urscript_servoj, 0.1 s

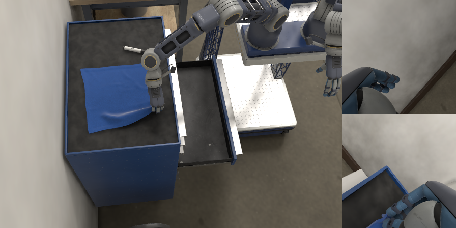R joints 59 50 -13 74 58 57 -103, 550 -653 450, 3 0 -100, 100 5 3, 1, tips 13 28 105, 18 42 105, 4 42 106, -11 38 102. L joints -33 3 -1 108 -29 41 50, 616 -73 664, 0 0 -100, -100 0 0, 81, tips 13 10 103, 18 -89 104, 3 -89 105, -11 -90 102. Torso joints 605. Camera 1254 -731 1745, -46 8 -88, 12 99 3
servoj([1.0316, 0.8750, -0.2191, 1.2850, 1.0162, 0.9973, -1.7925]) # right
rq_move(251) # right
set_thumb([0.013, 0.028, 0.105]) # right
set_index([0.018, 0.042, 0.105]) # right
set_middle([0.004, 0.042, 0.106]) # right
set_ring([-0.011, 0.038, 0.102]) # right
servoj([-0.5720, 0.0459, -0.0093, 1.8875, -0.5147, 0.7092, 0.8724]) # left
rq_move(0) # left
set_thumb([0.013, 0.010, 0.103]) # left
set_index([0.018, -0.089, 0.104]) # left
set_middle([0.003, -0.089, 0.105]) # left
set_ring([-0.011, -0.090, 0.102]) # left
set_torso([0.605])

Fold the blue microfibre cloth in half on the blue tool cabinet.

servoj([1.1237, 0.7840, -0.1867, 1.3586, 1.0502, 1.0663, -1.8660]) # right
rq_move(255) # right
set_thumb([0.015, 0.052, 0.095]) # right
set_index([0.016, 0.029, 0.099]) # right
set_middle([0.004, 0.035, 0.102]) # right
set_ring([-0.011, 0.039, 0.102]) # right
servoj([-0.5718, 0.0460, -0.0095, 1.8883, -0.5150, 0.7083, 0.8727]) # left
